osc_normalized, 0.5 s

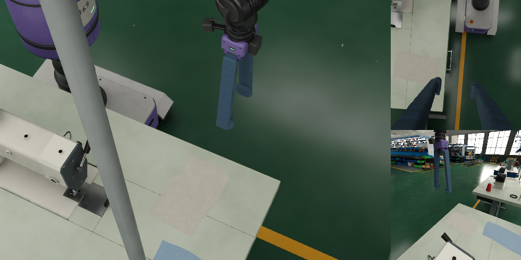R 771 -219 1014, 0 1 -100, 4 100 1, 89. Camera 1075 -1035 2330, -24 46 -86, 90 44 -1

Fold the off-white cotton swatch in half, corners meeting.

[-0.078, -0.527, -0.426, -0.007, 0.000, -0.050, 0.73]
